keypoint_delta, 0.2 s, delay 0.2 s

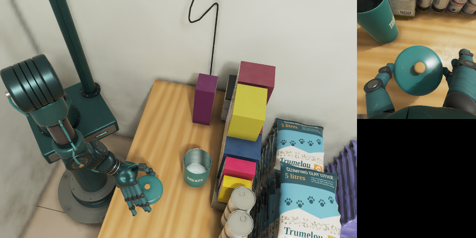R -105 1045 407, 66 73 -16, -16 -7 -98, 112, tips 0 -58 145, 35 89 140, 12 82 143, -12 64 145, -35 96 135. Camera 1157, 1 83 56, 100 -1 0

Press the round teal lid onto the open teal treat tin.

R549437525501499479497501510t500528499i500500500m500501499r500459500l500500500
